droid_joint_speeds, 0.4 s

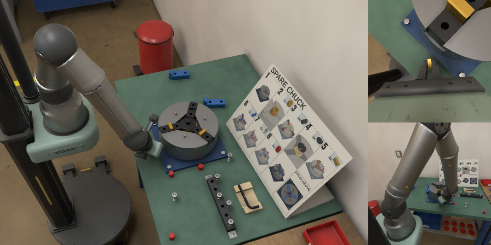R joints 79 28 28 137 29 26 -129, 305 -203 24, 29 32 -90, 75 -66 0, 11. Torso joints 539. Base. Camera 155 -968 1140, 21 59 -78, 95 -31 1

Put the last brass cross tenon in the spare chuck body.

[0.03, -0.39, 0.03, -0.03, -0.01, 0.39, 0.14, 1.00, 0.000, 0.000, 0.000, 0.000]
